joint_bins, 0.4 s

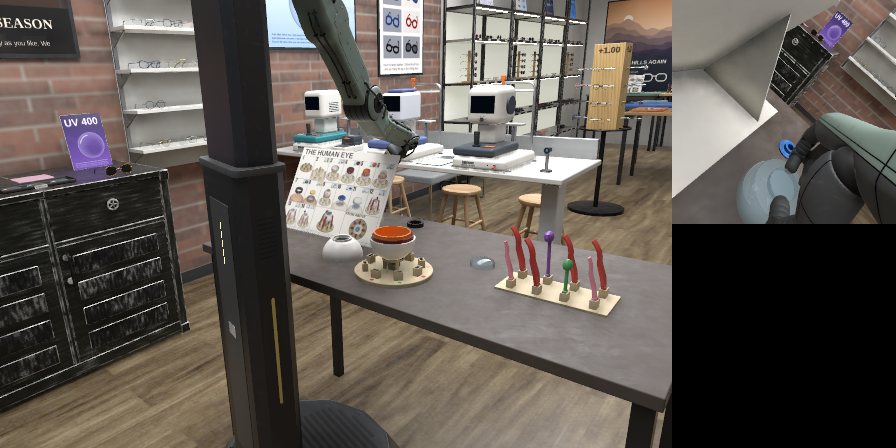R joints -27 34 39 40 -76 -101, 511 368 867, -1 2 -100, -46 89 2, 18, tips 22 29 129, 23 81 130, 8 52 86, -14 49 76. Torso joints 835. Base. Camera -512 -1084 1314, 49 82 -29, 85 -52 -4

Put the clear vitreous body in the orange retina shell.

128 118 166 125 106 146 7 128 129 128 129 126 128 128 128 124 128 129 125 128 128 128 128
